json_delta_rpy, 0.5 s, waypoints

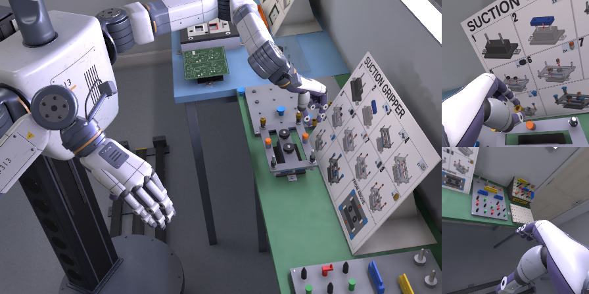R 478 -262 1129, 0 0 -100, 100 0 0, 96, tips 15 -12 123, 21 106 124, 4 106 125, -13 107 122, -28 104 102. L 606 298 945, 14 -10 -98, -64 -77 -1, 4, tips 16 -32 124, 16 -59 125, 7 -44 67, -10 -42 60, -22 -40 54. Base. Camera 934 -709 1754, -40 65 -64, 89 45 -10

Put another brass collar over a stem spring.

{"right": {"position": {"x": 0.1, "y": 0.0, "z": -0.3}, "thumb": {"thumb_x": 0.0, "thumb_y": 0.1, "thumb_z": 0.0}, "index": {"index_x": 0.0, "index_y": -0.1, "index_z": 0.0}, "middle": {"middle_x": 0.0, "middle_y": -0.1, "middle_z": 0.0}, "ring": {"ring_x": 0.0, "ring_y": -0.1, "ring_z": 0.0}}, "left": {"position": {"x": 29.8, "y": -88.8, "z": 4.0}, "rotation": {"roll": 0.1, "pitch": 0.1, "yaw": -7.4}, "grip": 0.00, "thumb": {"thumb_x": 0.6, "thumb_y": -4.3, "thumb_z": -0.6}, "index": {"index_x": 0.3, "index_y": 3.6, "index_z": -1.1}, "middle": {"middle_x": 0.0, "middle_y": 0.0, "middle_z": 0.9}, "ring": {"ring_x": -0.1, "ring_y": -0.2, "ring_z": -0.4}, "little": {"little_x": 0.4, "little_y": 0.0, "little_z": 0.0}}}
